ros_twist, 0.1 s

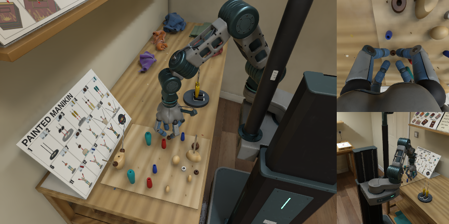R -65 476 59, 0 0 -100, -69 73 0, 30, tips 0 -25 158, 24 0 157, 0 24 157, -24 0 158. Base. Camera -670 307 758, 70 20 -68, 28 -96 0

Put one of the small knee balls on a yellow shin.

twist: {linear: {x: 0.003, y: 0.005, z: -0.041}, angular: {x: 0.00, y: 0.00, z: 0.00}}
gripper: {position: 0.030}
thumb: {thumb_x: 0.000, thumb_y: 0.000, thumb_z: 0.000}
index: {index_x: 0.000, index_y: 0.000, index_z: 0.000}
middle: {middle_x: 0.000, middle_y: 0.000, middle_z: 0.000}
ring: {ring_x: 0.000, ring_y: 0.000, ring_z: 0.000}
cmd_vel: {linear: {x: 0.000, y: 0.000}, angular: {z: 0.00}}
